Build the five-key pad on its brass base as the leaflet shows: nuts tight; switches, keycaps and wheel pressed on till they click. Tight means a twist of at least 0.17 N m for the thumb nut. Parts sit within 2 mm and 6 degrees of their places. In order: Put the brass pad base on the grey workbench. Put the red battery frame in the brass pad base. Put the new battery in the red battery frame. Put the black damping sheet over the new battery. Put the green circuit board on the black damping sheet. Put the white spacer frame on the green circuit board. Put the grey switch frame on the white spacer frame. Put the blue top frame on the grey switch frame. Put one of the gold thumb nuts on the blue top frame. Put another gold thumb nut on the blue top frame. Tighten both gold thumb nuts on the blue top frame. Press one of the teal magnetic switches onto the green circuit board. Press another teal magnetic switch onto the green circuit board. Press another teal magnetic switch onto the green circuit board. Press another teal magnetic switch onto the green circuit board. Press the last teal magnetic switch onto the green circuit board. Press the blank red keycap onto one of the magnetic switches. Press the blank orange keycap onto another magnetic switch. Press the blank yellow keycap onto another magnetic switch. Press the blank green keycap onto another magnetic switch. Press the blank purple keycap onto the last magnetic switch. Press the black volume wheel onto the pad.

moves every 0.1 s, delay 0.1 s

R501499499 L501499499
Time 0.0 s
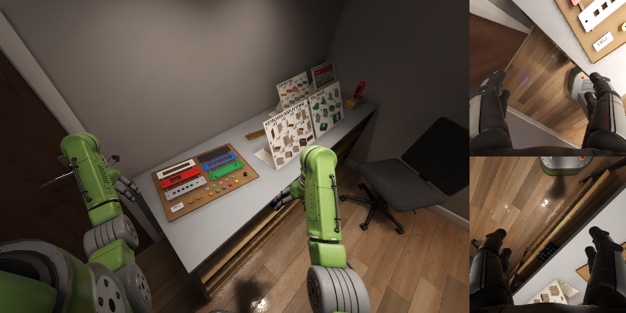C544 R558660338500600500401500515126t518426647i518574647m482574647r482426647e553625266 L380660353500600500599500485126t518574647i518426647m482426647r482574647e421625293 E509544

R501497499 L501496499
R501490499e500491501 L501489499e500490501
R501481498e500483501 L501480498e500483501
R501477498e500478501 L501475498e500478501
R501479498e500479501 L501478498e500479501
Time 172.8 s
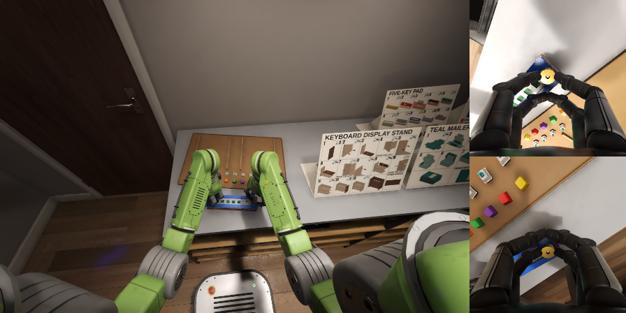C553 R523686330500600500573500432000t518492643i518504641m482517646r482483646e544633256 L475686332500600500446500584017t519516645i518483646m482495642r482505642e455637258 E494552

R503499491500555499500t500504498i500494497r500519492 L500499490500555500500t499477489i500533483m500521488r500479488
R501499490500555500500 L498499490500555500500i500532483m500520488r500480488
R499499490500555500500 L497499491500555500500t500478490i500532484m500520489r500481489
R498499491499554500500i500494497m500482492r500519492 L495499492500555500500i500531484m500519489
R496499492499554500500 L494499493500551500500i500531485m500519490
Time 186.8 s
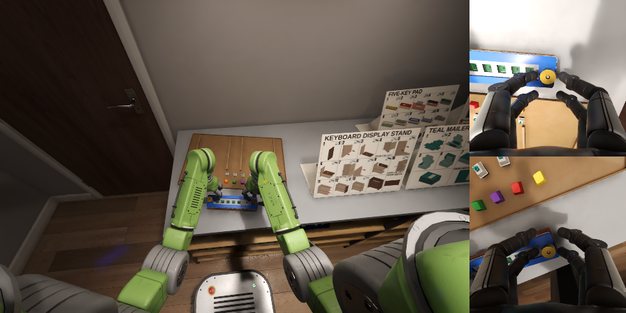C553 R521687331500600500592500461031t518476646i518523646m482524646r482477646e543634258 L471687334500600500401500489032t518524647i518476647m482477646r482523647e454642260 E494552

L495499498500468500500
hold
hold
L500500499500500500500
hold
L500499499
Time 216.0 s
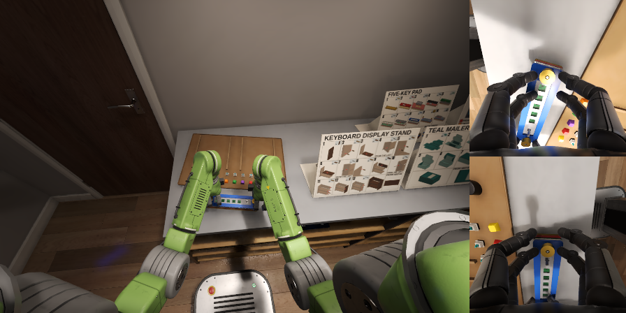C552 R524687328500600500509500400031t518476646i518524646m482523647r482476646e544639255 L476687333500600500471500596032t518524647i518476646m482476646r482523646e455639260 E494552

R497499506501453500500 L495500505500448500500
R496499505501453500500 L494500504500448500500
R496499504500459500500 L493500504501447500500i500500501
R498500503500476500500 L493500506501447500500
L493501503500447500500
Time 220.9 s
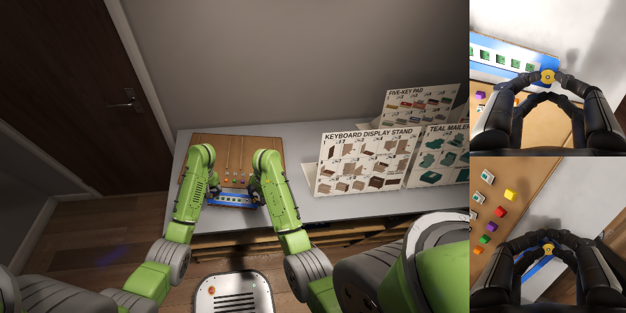C552 R523684331499600500561500421000t518491644i518505643m482515645r482487645e544635258 L471685338500600500401500485017t519516647i518483646m482495643r482506643e455642265 E494552

Rt500505498i500493497m500482493r500516494 L502500500500514500500i501523490r500488494
Ri500492496m500480493r500517493 L501500500500508500500i501522491m500512494
Rt500506497i500491495m500479491r500518492 L500500500500503500500t499484493i501522491
Rt500507497i500490495m500478491r500519492 Li501521491m500511494r500489494
Rt500506498i500492496m500479492r500518493 Li502521491
Rt500505498i500493497m500481493r500517493 L501500500500505500500i502521491
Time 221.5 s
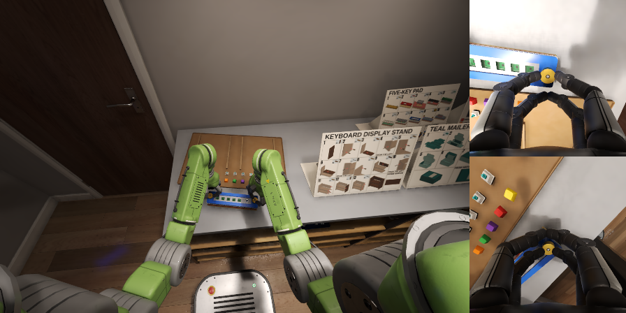C552 R523684331499600500561500421000t518492643i518504642m482515646r482487645e544635258 L472685338500600500400500499018t520516647i518483647m482495643r482506643e455642265 E494552

Rt500504498i500494497r500516493 L502500499500514500500i502521491m500511495
Rt500494503i500509504m500498501r500500501 L502500499500515500500t498484493i502522490
Rr500500502 L501500499500508500500i502523490m500512494r500488494
Lt498483493i502523490
Li502523490
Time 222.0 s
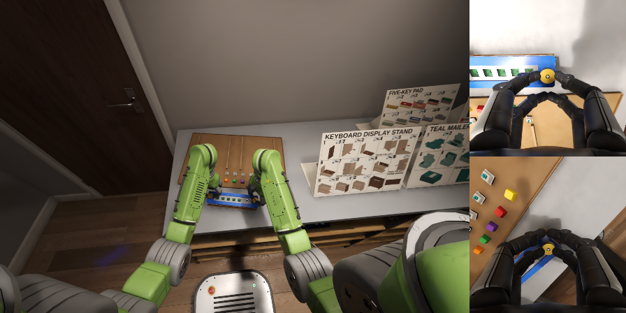C552 R523684331499600500561500421004t518489646i518509645m482515646r482487646e543635258 L473685338500600500401500514018t520516647i518482647m482495643r482506643e455642265 E494552

Rm500497501 L500500500i502523490
Rm500496501r500499501 L501500500500506500500i503523490
L502500499500514500500i503523490
Rr500499501 L502500499500515500500i503523490
Rm500495500 L501500500500509500500i503523490
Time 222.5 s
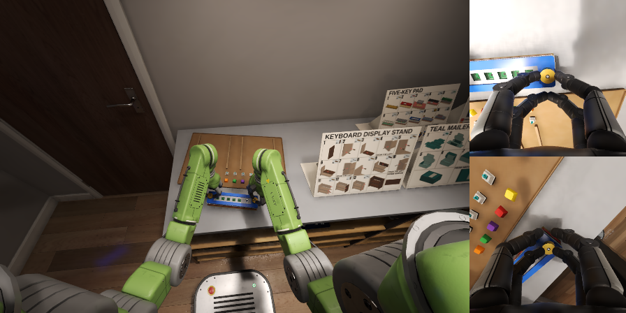C552 R523683331499600500561501421010t518487647i518513646m482515647r482487647e543635258 L473685338500600500403500523018t520516647i518482647m482495643r482506643e456641265 E494552

Lt499484493i503523490
Li503520492m500510495r500489495
Lt499486494i503520492r500490495
Rt500495500i500506500m500502500r500494501 Lt499493498i502510497m500505498r500494498
R500508499t500490500i500511500m500508500r500488500 Lt500499500i500501500m500501500r500499500
Rm500510500r500487500 Lt500502500i500498500m500499500r500501500
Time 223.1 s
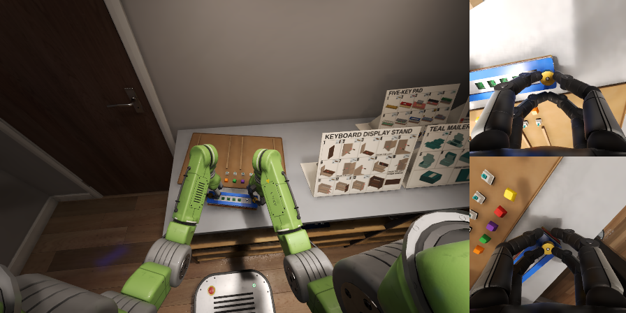C552 R524684331499600500561500421012t518486647i518514646m482514647r482486647e544635259 L473685337500600500405500531014t519514646i518485646m482496643r482505643e456641265 E494552

Rm500512501r500490499 Lt500502500i500498500m500499500r500502500
R500501501501498500500m500506500r500498499 L500499501500495500500t500503500i500498500m500498500r500502500
R500499500501495500500m500502500r500501500 L499500500500488500500t500505500i500496500m500491501r500509501
R500499499500492500500m500499500r500503500 L496500499501474500500t500507500i500493500m500486502r500513502
R499499499500491500500 L493499499501457500500i500493499m500486502r500513502
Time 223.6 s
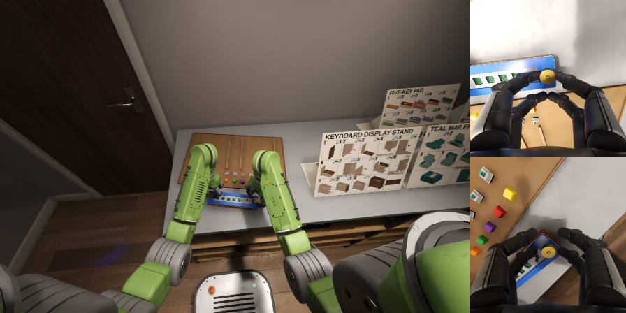C553 R523685330500600500563500423031t518477647i518524646m482525647r482474646e544636257 L473685337500600500403500523023t519519647i518480647m482492644r482509644e456641265 E494552

R499499500500493500500 L493499498500459500500t499502500i500497500m500490502r500509502
R499500500 L496499499500479500500i500501500r500505501
Lr500503501
hold
Lm500499500
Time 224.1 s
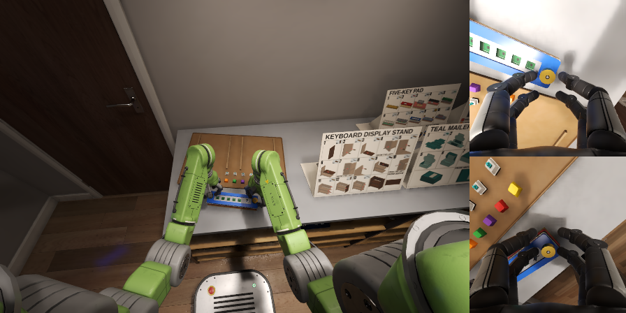C553 R523685331500600500571500429031t518477647i518524646m482523647r482476647e544635258 L471685337500600500404500474032t518524647i518476647m482477646r482522646e455643264 E494552

hold
hold
L500500498
hold
L500500498
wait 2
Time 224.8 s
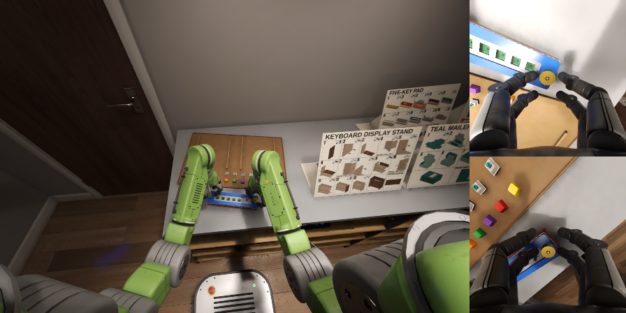C553 R523685331500600500571500429031t518477647i518524646m482523647r482476647e543635258 L471685337500600500403500474031t518524647i518476647m482477646r482523647e455643264 E494552

L500499501
L500499502
hold
L500500500
hold
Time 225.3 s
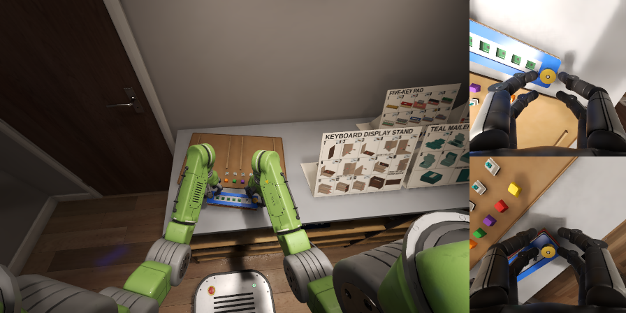C553 R523685331500600500571500429031t518477647i518524646m482523647r482476647e543635257 L471685338500600500403500474031t518524647i518476647m482477646r482523647e455643265 E494552

hold
Rt500503500i500497500m500497500r500503500 Lt500497500i500503500m500502500r500497500
Rt500506500i500492500m500492500r500508500 Lt500491500i500508500m500508500r500491500
Ri500490500m500493500r500510500 Lt500496500i500503500m500503500r500497500
Rt500506500i500495500r500505500 Lt500492497i500512496m500512496r500488496
Rt500505500i500495500m500495500r500505500 Lt500483493i500525490m500524490r500476490
Rt500507497i500492496m500490496r500509496 Lt500475488i500535482m500534483r500466482
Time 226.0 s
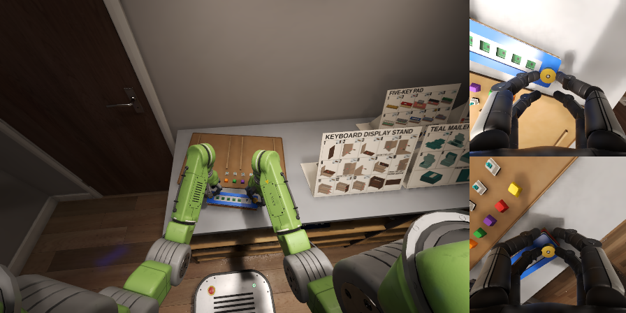C553 R523685331500600500571500429017t518483647i518516647m482518647r482483647e543635258 L471685338500600500403500474021t518518646i518481646m482482646r482517646e455643265 E494552

Rt500514494i500480491m500477490r500522490 Li500535481
Rt500518490i500473485m500470484r500530484 Lt501477488m500522487
R500499499t500513494i500481490m500472486r500528486 Lt501475487i500534481m500524486r500476485
Rt500509495i500487493m500474487r500526487
Rt500507496i500489494m500476488r500525488
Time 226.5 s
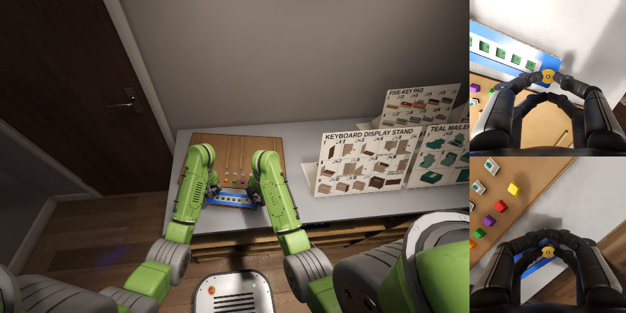C553 R523686331500600500571500429000t518493643i518504641m482516646r482484646e544636257 L471685338500600500403500474013t518514645i518485645m482495642r482505642e455643265 E494552

Rt500506497i500490495m500476489r500524489
Ri500491495m500477489r500523489
Ri500490495m500476489r500524489
Rt500507496m500475488r500525488
hold
R500499499500501500500 L500500499500501500500
R501499498500508500500t500508496i500489494 L501500499500508500500
R502499497500515500500t500509496i500487494m500473487r500527487 L502500499500514500500i500537478
R501499498501512500500t500509495i500487493m500472486r500528486 L502500499500511500500
hold
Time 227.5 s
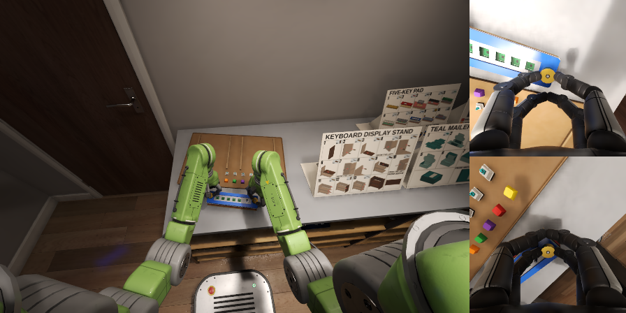C553 R524685330500600500562500422000t518493643i518504641m482517646r482484646e544636257 L471685338500600500401500485016t519516646i518483646m482495642r482505642e455642265 E494552

R500499499m500473487r500527487
Rt500509496i500488493
R500499499500501500500 L500500499500501500500
R501499498500507500500t500509495i500487493m500472486r500528486 L501500499500507500500
R501499497500513500500 L502500499500512500500
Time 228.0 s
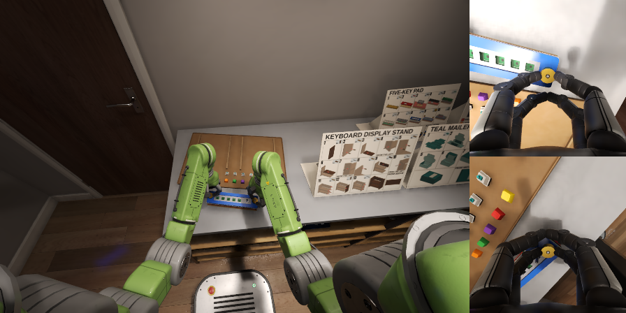C553 R524685330500600500558500419000t518492643i518503641m482517646r482484646e544636257 L472685338500600500400500491016t519516646i518483646m482495642r482505642e455642265 E494552

R501499498500510500500t500509496i500488494m500473487r500527487 L502500498500509500500
hold
Rt500509495i500487493m500472486r500528486 L500500499
Rt500509495i500488493m500473487 Lt498474486i501537478
R500499499500502500500t500508496i500489494m500474488r500526488 L500500499501502500500i502537478
R500499498500508500500m500475488r500525488 L501500499501508500500i502537478
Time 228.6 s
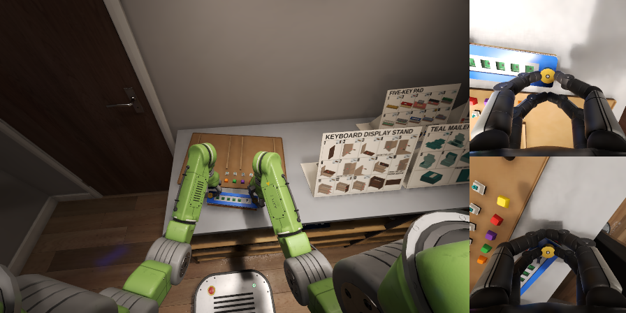C553 R524685330500600500549500413000t518493643i518503642m482517646r482483646e544637256 L472685338500600500400500501016t520516646i518483646m482495642r482505642e455642265 E494552

R501499497500513500500m500474488r500526488 L502500499500512500500i502537478
R501499498500510500500 L501500499500509500500i502537478
Li502537478
L500500499i502538478
Li502538478
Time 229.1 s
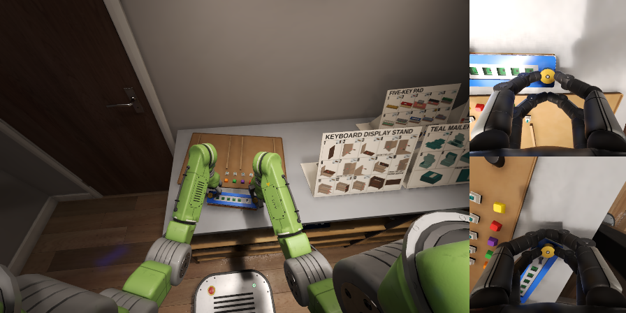C553 R524685329500600500538500408000t518492643i518503642m482517647r482483647e544637256 L473685338500600500401500512017t519516646i518483646m482495642r482505642e456642265 E494552

R500500499500502500500m500474488 L500500499500503500500i502538478
R501500498500507500500r500526488 L501500499500508500500i503538478
R501499498500512500500 L502500499500513500500i503538478
R502499498500510500500 L501500499500510500500i503538478
Ri500490494m500475488 Li503538478
L500500499t498474487i503538478
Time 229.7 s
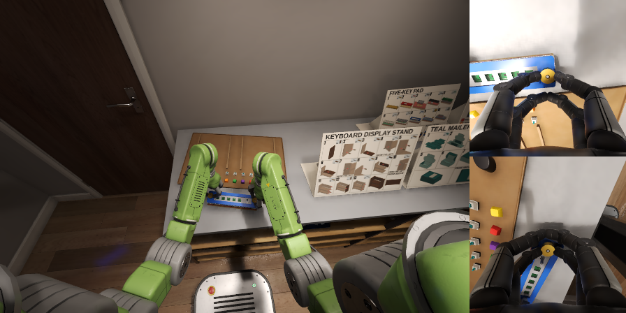C553 R524685329500600500527500404000t518492643i518503642m482516646r482483647e544638256 L473685338500600500403501524017t519516646i518483646m482495642r482505642e456641265 E494552

Rt500507496i500490495m500476489r500525488 Li503538478
Li503538478
Rt500502498i500497498m500483492r500518492 Li503538478
Rt500492502i500510503m500497498r500504498 Lt499474487i503538478
Rt500485504i500519505m500506500r500495500 Li504538478
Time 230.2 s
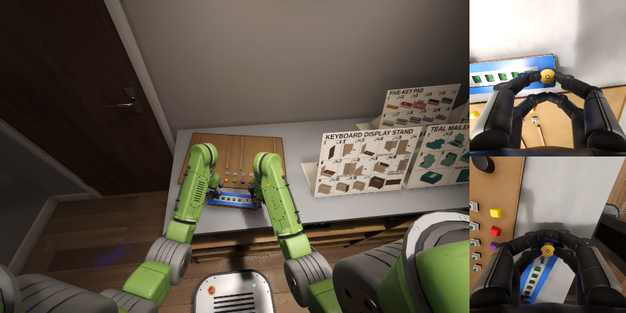C553 R524685329499600500526500404000t518491643i518504642m482516646r482483647e544638256 L473685338500600500403501524017t519516646i518483646m482495642r482505642e456641265 E494552

Ri500519505m500507501r500494500 Li504538478
Rt500491502m500507501r500494500 Li504538478
R500500499m500504500 Li504538478
Rm500501500r500499500 Li504538478
hold
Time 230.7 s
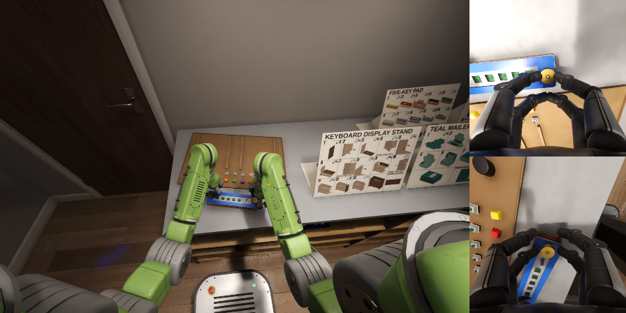C553 R524685329500600500526500403030t518477647i518523647m482524647r482476647e544638256 L473685338500600500403500524010t519513645i518487645m482496641r482503641e456641265 E494552

hold
R500499500500499500500
R499499501500492500500 L500500499501501500500t500476487m500524485r500477486
R499500502500484500500 Li500535480
R498500502500472500500
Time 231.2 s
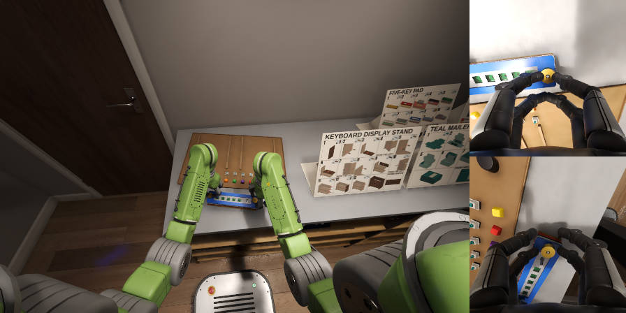C553 R524685329500600500534500406031t518477647i518523647m482524647r482476647e544638256 L473685338500600500403500525011t518513645i518486645m482495642r482503641e456641265 E494552

R497499503500466500500 Li500535480
R498499502500477500500 Li500534480
R499500501501492500500 Lt500477488i500533481m500523485r500479487
hold
R500499499500500500500 Lr500479487
